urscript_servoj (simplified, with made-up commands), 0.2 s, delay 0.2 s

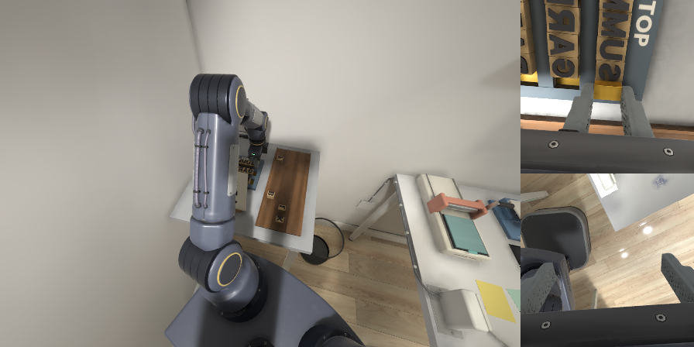R joints 33 -6 16 69 -19 110 -25, 296 -419 1235, 0 0 -100, 0 -100 0, 110. L joints 5 36 -24 90 -6 48 92, 481 386 845, 0 0 -100, 93 37 0, 27. Torso joints 477. Base. Head 36 52. Camera 33 44 1483, 50 36 -79, 59 -81 0
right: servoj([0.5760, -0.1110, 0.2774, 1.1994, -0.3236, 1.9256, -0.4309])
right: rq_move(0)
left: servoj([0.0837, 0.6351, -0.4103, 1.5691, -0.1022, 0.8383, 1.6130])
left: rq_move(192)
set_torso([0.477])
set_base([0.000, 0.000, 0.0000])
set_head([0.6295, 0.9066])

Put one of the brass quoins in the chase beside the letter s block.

left: servoj([0.0833, 0.6431, -0.4096, 1.5683, -0.1010, 0.8337, 1.6158])
left: rq_move(213)
set_base([0.000, 0.000, -0.0002])
set_head([0.6275, 0.9067])
